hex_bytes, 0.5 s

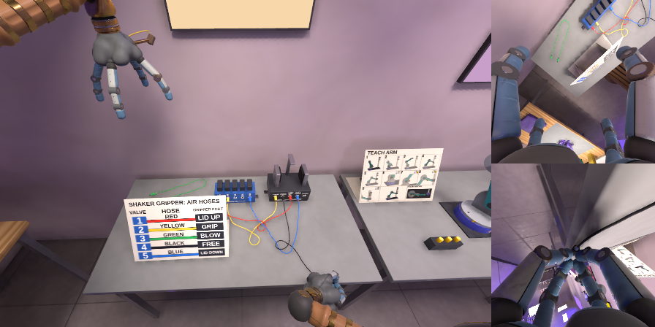R 361 939 265, 67 63 39, 35 -73 58, 8, tips 0 -14 178, 14 5 178, -1 13 178, -12 -1 177. L -361 307 634, 0 100 0, 100 0 4, 195, tips 0 110 179, 110 0 179, 0 -110 179, -110 0 179. Base. Camera 964, 0 69 72, 100 0 0

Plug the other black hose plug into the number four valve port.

7E183D7D9800800800F4580080080080F80780E80080E8068047FE8118008047FF800800800000800800800800800800800800800800800800800800800
